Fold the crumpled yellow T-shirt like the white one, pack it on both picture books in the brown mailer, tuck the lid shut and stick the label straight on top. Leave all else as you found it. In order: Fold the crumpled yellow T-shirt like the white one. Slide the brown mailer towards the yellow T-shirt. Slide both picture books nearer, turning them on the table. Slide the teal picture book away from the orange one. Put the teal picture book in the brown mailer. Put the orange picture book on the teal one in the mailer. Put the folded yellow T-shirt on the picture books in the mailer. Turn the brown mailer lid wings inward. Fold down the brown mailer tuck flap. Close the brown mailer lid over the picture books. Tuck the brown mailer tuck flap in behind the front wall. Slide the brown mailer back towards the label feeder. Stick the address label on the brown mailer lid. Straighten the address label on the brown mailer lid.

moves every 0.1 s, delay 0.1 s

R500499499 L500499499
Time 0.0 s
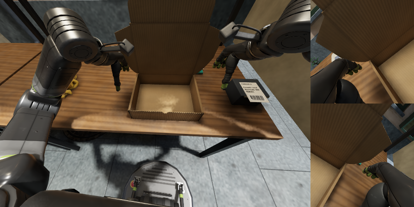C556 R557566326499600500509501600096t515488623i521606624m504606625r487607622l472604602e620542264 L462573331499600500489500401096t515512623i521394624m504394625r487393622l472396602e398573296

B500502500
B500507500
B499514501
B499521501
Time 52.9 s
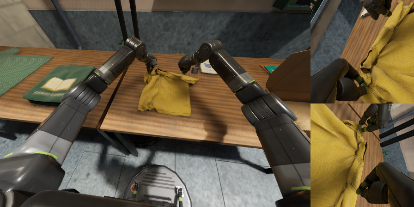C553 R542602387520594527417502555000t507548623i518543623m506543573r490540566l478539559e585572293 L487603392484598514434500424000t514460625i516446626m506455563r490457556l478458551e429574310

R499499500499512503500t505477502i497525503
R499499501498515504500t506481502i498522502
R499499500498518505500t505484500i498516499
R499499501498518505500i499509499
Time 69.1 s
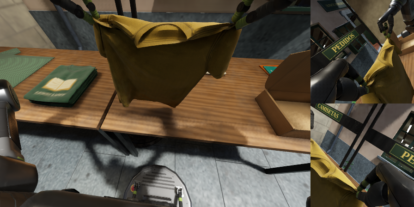C553 R538515309469587539470453583000t513538625i517551626m506545563r490542556l478542551e612543279 L463515317540588526421548461000t515460625i516446626m506455563r490457556l478458551e386551292

R497500485492495497500e503486494 L498500485494504506500
R498502495494498497500e502489495 L500502494495503505500
R499513506495501496500e501498498 L501513503496501505500
R501524515496505495500 L502525511497500505500
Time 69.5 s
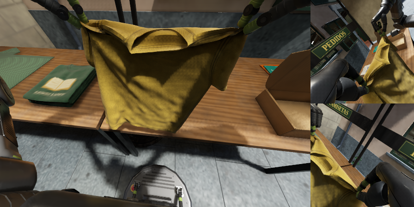C553 R536515302471592528463463585000t513538625i517551626m506545563r490542556l478542551e613537275 L461515310534592517416538462000t515460625i516446626m506455563r490457556l478458551e386546292

R502534524497506494500 L502534517498498504500i507535481
R502539528498507494500 L502538519498498504500
R502537529496506495500 L503536519497498504500
R502533526494506495500 L504533519496499504500
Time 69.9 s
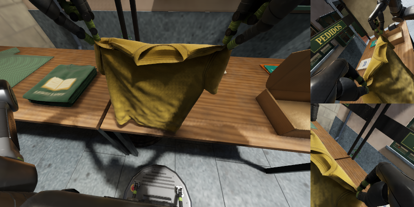C553 R537526309479595525466469589000t513538625i517551626m506545563r490542556l478542551e613541276 L462526315529595514414532459000t515460625i516446626m506455563r490457556l478458551e385552291

R503529525492505496500 L505529520495499504500
R504529525492504496500 L505528522494499504500
R505528526492504497500 L506527524494500505500
R506528528491504497500 L506527525494500505500
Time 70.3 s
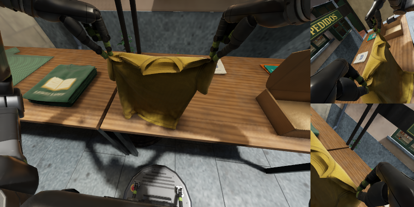C553 R538538319486598517471480593000t513538625i517551626m506545563r490542556l478542551e612546278 L463538323523597508414525456000t515460625i516446626m506455563r490457556l478458551e386558292

R507527528491505497500 L508527525494500505500
R508528529491505496500 L509527525494499504500
R508527528492505496500 L509528526495499504500
R507526529492504497500 L509529527495499504500
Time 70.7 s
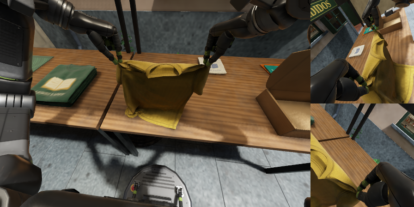C553 R541549330491599506476492597000t512538625i517551626m506545563r490542556l478542551e610550280 L465549332517598500412515454000t515460625i516446626m506455563r490457556l478458551e390561295

R507526529491504497500 L509528528494499505500
R508525530491504497500 L509526527494499505500
R508526529491505496500 L508525527494500505500
R508526529492505496500 L507524527495500504500
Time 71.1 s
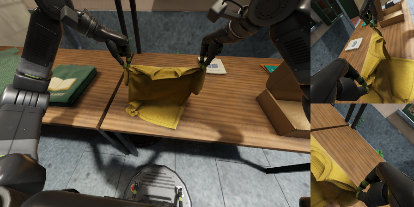C553 R543560341495600494481505598000t512538625i517551626m506545563r490542556l478542551e606553284 L468560343512599492412507453000t515460625i516446626m506455563r490457556l478458551e396564299

R507526529492504496500 L507525527495499504500
R506526529492504497500 L507526527495499504500
R506526529492504497500 L506526527494499505500
R505527530492505497500 L505526528495500505500
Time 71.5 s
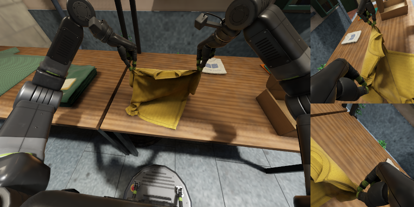C553 R546570352499598482487517598000t512538625i517551626m506545563r490542556l478542551e600554288 L471570353507599484412498452000t515460625i516446626m506455563r490457556l478458551e403565303

R504526530496504497500 L504526528498500504500
R503526528500503498500e485504508 L504526527502500503500
R503526527505502499500e491508504 L503527526505500502500
R504526526507502500500e494511502 L503526526507500502500
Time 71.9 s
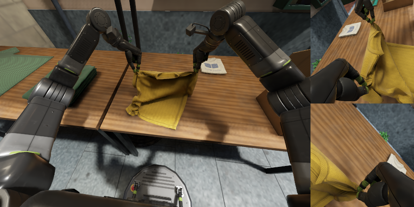C553 R548581363501597475493525597000t512538625i517551626m506545563r490542556l478542551e593556292 L472581363502598480413492452000t515460625i516446626m506455563r490457556l478458551e411566306

R504527526508502500500e494513502 L503527526507500501500
R504525527508502500500 L503525527507500501500
R503526528508502500500 L503525526507500501500
R503526528508502500500 L503525526508500502500
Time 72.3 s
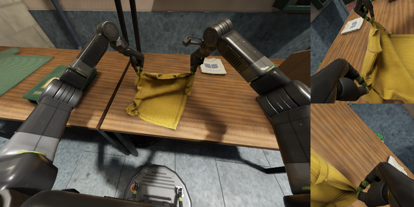C553 R549591374501599483495517598000t512538625i517551626m506545563r490542556l478542551e590560293 L473591374500599488413494452000t515460625i516446626m506455563r490457556l478458551e415568308

R503527528508502500500 L503525525508500502500
R504526528508502500500 L502524526508500502500
R503525528508502501500 L502524526507500502500
R503525527508502500500 L502524526507500502500
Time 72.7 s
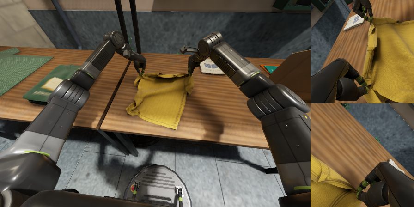C553 R550602385500600492498508600000t512538625i517551625m506545563r490542556l478542551e585565295 L474601385498600497413496452000t515460625i516446626m506455563r490457556l478458551e421570309

R502522525508502500500 L502521523507500501500
R501519521507502500500 L502517519506500501500
R501514517 L501513514505500501500
R501509511504501500500 L501510510504500501500
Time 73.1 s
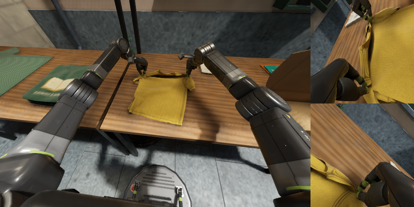C553 R551611396500600501500499600000t512538625i517551625m506545563r490542556l478542551e579568296 L475610395496600505413499452000t515460625i516446626m506455563r490457556l478458551e428571311

R501505506
L500502501
hold
hold
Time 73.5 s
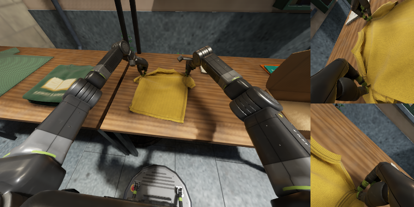C553 R551614399500600504501496600000t512538625i517551625m506545563r490542556l478542551e575569297 L475613398495600508412500452000t515460625i516446626m506455563r490457556l478458551e431570311

hold
hold
Rt505518494i503484493 Lt504468485i506531484m500500501r500500501l500500501
Rt504505497i501497498m500499505r500499502l501498502 Lt502487493i502514493m500501505r500501502l500500503
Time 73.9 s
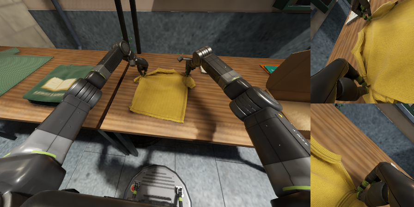C553 R551614399500600504501496600000t512538625i517551625m506545563r490542556l478542551e575569297 L475613398495600508413500452000t515460625i516446626m506455563r490457556l478458551e431571311

Rt503491499i499513500m500500506r500498505l501498506 Lt500509499i499492499m500499507r500502505l501502506
Rt503486500i498522501m500498508r500498509l501498507 Lt500517499i498482500m500501510r500503508l501502507
Rt502484500i498521500m500500507 Lt501519499i499482499r500502507
Rt501491500i499511499l500499503 Lt500513500i499488500l500501503
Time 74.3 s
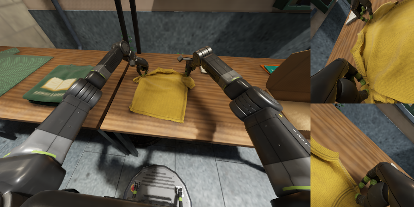C553 R551614399500600504501496600010t515529624i516566626m506543570r490540563l479540557e575569297 L475613398495600508413500452008t515469624i515436626m507456572r490460562l479460557e431571311

Rt500497500i500501499m500500502r500500502 L500498498t500504500i500495499r500500502
Rm500500501l500500501 Li500499500
Li500501500r500500501
Lt500495500i500502500
Lt501489498i501507499m500500498r500500499l501500499
Lt501484496i501513497m500500497r500500497l501500497
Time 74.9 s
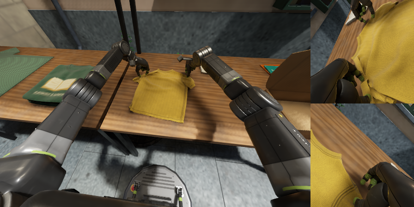C553 R551614399500600504501496600019t515523624i515571625m506543574r490540566l479539560e575569297 L475613398495600508413500452018t515476624i515429625m507457574r490460566l478461559e431571311

Lt501487497m500500497
Lt500495499i500505499m500500497r500500497
Lt500502501i500498501m500500497r500500497l501499498
Lt500504502i500496502m500500497l501499498
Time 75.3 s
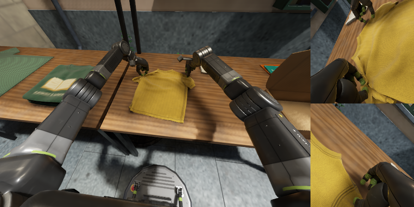C553 R551614399500600504501496600019t515523624i515571625m506543574r490540566l479539560e575569297 L475613398495600508413500452000t516462621i516441622m507457571r490460563l479461556e431571311

R500495498 L500495498t499505502i499495502m500500497r500499498l500499498
R500486498 L500487498m500499499
R501476497 L499477498m500500501r499499500l500500501
R502467496500499500500 L497469497500498500500t500506501i500498501m500502505r500502504l501502503
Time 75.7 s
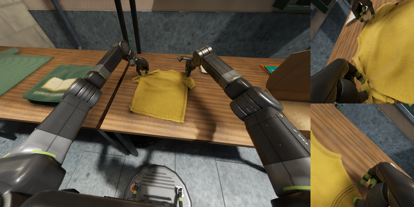C553 R551612399500600504501496600019t515523624i515571625m506543574r490540566l479539560e576568297 L475612398495600508412500452005t515467623i516436625m507456567r490459560l479460554e431570311

R505464491500498500500 L493466494500496500500t500509501i500495501e487487500
R510466484500496500500 L486466490500493500500l500501503
R516471478500495500500e532492489 L481471486500491500500m500499502r500500502
R521477474500495500500 L477478485500490500500
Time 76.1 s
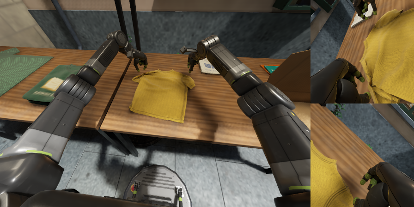C553 R553600396500600505498495600019t515523624i515571625m506543574r490540566l479539560e581564296 L472600396495600508415500448014t515474624i515431626m507458572r491461564l479462557e426566311

R521483475 L478484486500492500500r500499501l500500501
R517489478499497501500 L481489489500494500500m499499501l500500501
R511493484 L486493492500496500500m499499501r500499501
R506496491 L493496495
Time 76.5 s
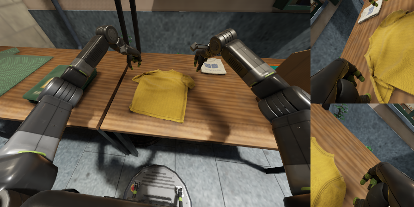C553 R560593388500600505494495600019t515523624i515571625m506543574r490540566l479539560e593563291 L464593392494600508421500439017t515476625i515430626m507457573r491461565l479461559e415567308

hold
R501499499500500500500
L500499499
hold
L498503498499501499500t500501500i500499500
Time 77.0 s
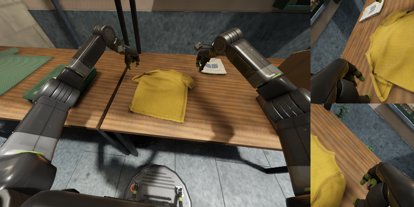C553 R562593386499600504492496600019t515523624i515571625m506543574r490540566l479539560e596563289 L462593390494600508422500437018t515476625i515430626m506457574r491460566l479461559e413567307

L497510498498502499500
L494520497497503498500
L494528497496505497500
L494533497496505497500
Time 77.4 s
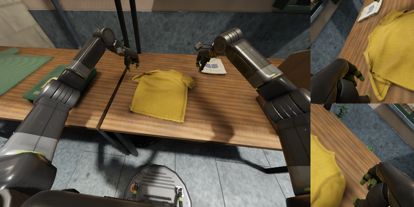C553 R562593386499600504492496600019t515523624i515571625m506543574r490540566l479539560e596563289 L462596390495600505421499439019t515477624i516429626m506457574r491460566l479461559e413569307

L496533498496505497500
R500498499 L498531498
L500528498
L501521498
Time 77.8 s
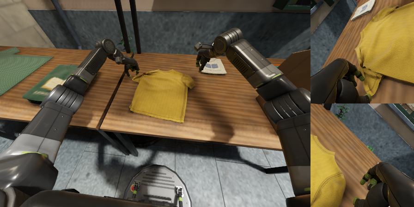C553 R562593386499600504492496600019t515523624i515571625m506543574r490540566l479539560e596563289 L460609389499600500417499444019t515477624i516429626m506457574r491460566l479461559e414574306

L500515499
L499507499
hold
Li499499500
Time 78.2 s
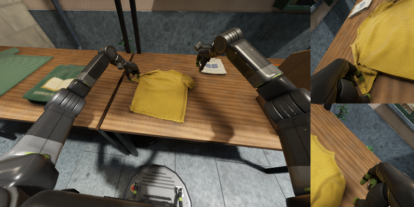C553 R562592386499600504492496600019t515523624i515571625m506543574r490540566l479539560e596563290 L460615389499600501417500444019t515477624i516430626m506457574r491460566l479461559e414577305

Li499500499
hold
Lt500495500i499505500
Li500503501
Lt500495500
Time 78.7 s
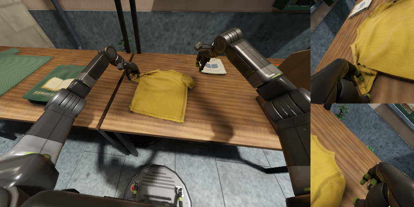C553 R562593386499600504492496600019t515523624i515571625m506543574r490540566l479539560e595563290 L460615390500600501417500444018t515476625i515430625m506457574r491460566l479461559e414577305

Lt500495500i500506500
Lt500495500i500507500
Li500508500
Lt500495500i501509499
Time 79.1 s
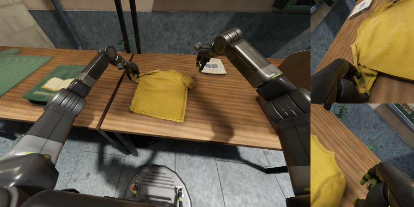C553 R562593386499600504492496600019t515523624i515571625m506543574r490540566l479539560e595563290 L460615390500600501417500444010t515470625i515433626m506457574r491460566l479461559e414577305

Lt500496500i501509499
Lt500496500i501509499
Lt500495500i501507500
Lt500495500i501507500
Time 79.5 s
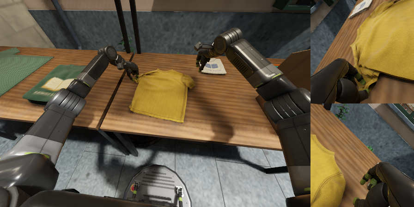C553 R562593386499600504492496600019t515523624i515571625m506543574r490540566l479539560e595563290 L460615390500600501417500444001t515465625i515440626m506457574r491460566l479461559e414577305

Lt500495500i501508499
Lt500494500i502509498
Lt500493499i502509497
Lt500492499i501505499
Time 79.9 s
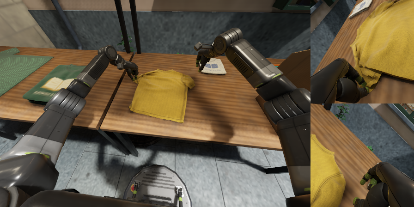C553 R562593386499600504492496600019t515523624i515571625m506543574r490540566l479539560e596563290 L460615390500600501417500444000t515461625i516445627m506457574r491460566l479461559e414577305

Lt500495498i501507498
Lt500491496i501512496m500500498r500500498l500499499
Lt501487495i502517495m500500497r500500497l501500497
Ll501499497
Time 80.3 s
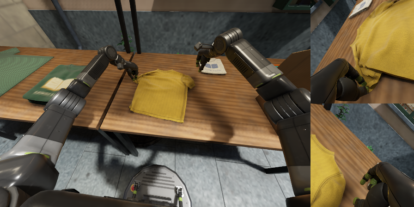C553 R562593386499600504492496600019t515523624i515571625m506543574r490540566l479539560e596563290 L460615390500600501417500444000t515460625i516445627m506457574r491460566l479461559e414577305

Lm500500497r500500497
Lm501500497r500500497l501499498
Lm501500497l500500498
Lm500500497r500500497l500500498
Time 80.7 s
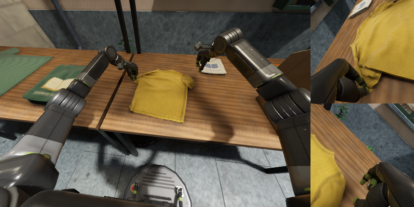C553 R562593386499600504492496600019t515523624i515571625m506543574r490540566l479539560e596563290 L460615390499600501417500444000t515462625i516447626m506456570r491460562l479460556e414577305

Lm500500497l500500498
Lt501482494i503517494m500500497r499499497l500499498
Lt502479492i504520492m500500497l500499498
Lt502478492
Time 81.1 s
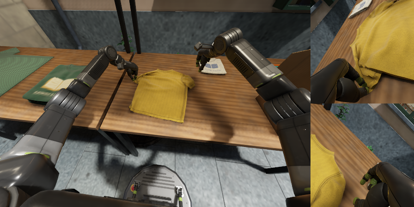C553 R562593386499600504492496600019t515523624i515571625m506543574r490540566l479539560e596563290 L460615390499600501417500444000t515462625i516447626m507456566r490460558l479460553e414577305

Lm500499498r500499499l500499499
Lr500499499l500499499
Lm500499499
Lr500499499
Lr500499499
hold
L498499499500501500500r500499499
L497496500500501501500
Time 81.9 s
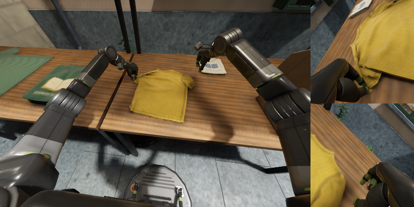C553 R562593386499600504492496600019t515523624i515571625m506543574r490540566l479539560e596563290 L460615390499600501417500444000t515461625i516446626m506455563r490458556l478458551e414577305

L494491502501502501500
L493487504502503502500
L491487505504505502500
L491492506504507502500
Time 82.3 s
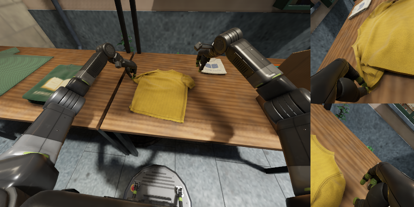C553 R562593386499600504492496600019t515523624i515571625m506543574r490540566l479539560e596563289 L458612391498600503415500447000t515461625i516446626m506455563r490457556l478458551e415575306

L490497508505508502500
L489498510505508503500
L488499510505508503500
L489500510504507502500
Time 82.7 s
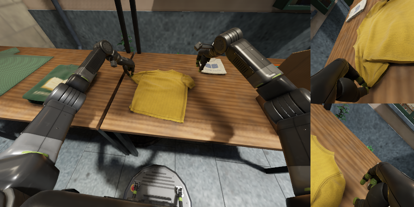C553 R562593386499600504492496600019t515523624i515571625m506543574r490540566l479539560e596563289 L454611395495599509410500455000t515461625i516446626m506455563r490457556l478458551e416572307

L491500508503506501500
L493500506502504501500
L497499503502503501500
L498499500501501501500
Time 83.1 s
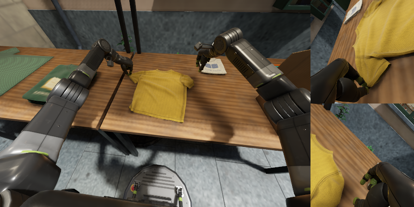C553 R562593386499600504492496600019t515523624i515571625m506543574r490540566l479539560e596563289 L451612398495599513407500462000t515461625i516446626m506455563r490457556l478458551e420569309

hold
L500499498
hold
hold
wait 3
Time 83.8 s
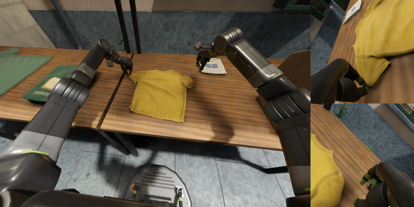C553 R562593386499600504492496600019t515523624i515571625m506543574r490540566l479539560e596563289 L450612398494599513407500463000t515461625i516447626m506455563r490457556l478458551e421568310

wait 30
R492499493500496499500t500502500
R483498486500492499500t500503500i500498500
R471498477500487499500t501511498i501490498m500500498r500500498l500500498
R464498472500484499500t500501500i500499500m500500501r500500501l501500500
R458498469499481499500t501509498i501492499m500500499r500500499l500500499
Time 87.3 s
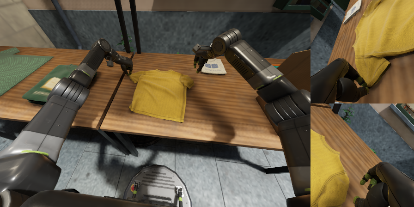C553 R556592382500600504484496599014t515527624i516568625m506543574r490540566l479539559e597564288 L450612398494599513407500463000t515461625i516447626m506455563r490457556l478458551e421568310

R457499469499480499500t499496501i499503501m500500501r500500501l500500501
R455498471499480499500
R455499471499480498500e493501504
R454499471499480498500e490500506
